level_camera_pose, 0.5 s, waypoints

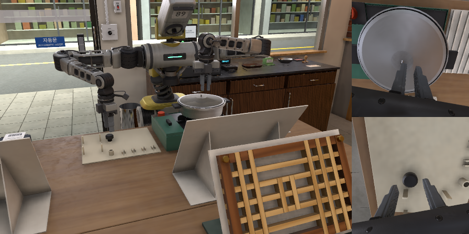R -299 497 1165, 0 100 0, 55 0 -84, 48. L 130 346 1249, 0 100 0, 99 0 15, 16. Base. Camera 564, 0 36 93, 100 1 0
R425624541500600500555500416048 L533586562500600500599500515016 B500500500

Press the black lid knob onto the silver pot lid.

R425633541 L574585574500600500596500526016
